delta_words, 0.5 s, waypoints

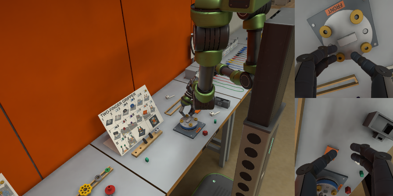R 332 962 1421, 0 100 0, 99 0 -16, 27, tips 0 -23 146, 12 21 146, -12 22 146. L 176 987 1226, 0 100 0, -93 0 -36, 27, tips 0 23 145, 12 -22 147, -12 -21 147. Base. Camera 1883, -6 56 83, 99 10 0

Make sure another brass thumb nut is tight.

R near 1 close 1t500501500i500500500m500500500 L left 2 down 22 away 21 ccw 14 close 1t500500500i500500500m500500500 B500500500
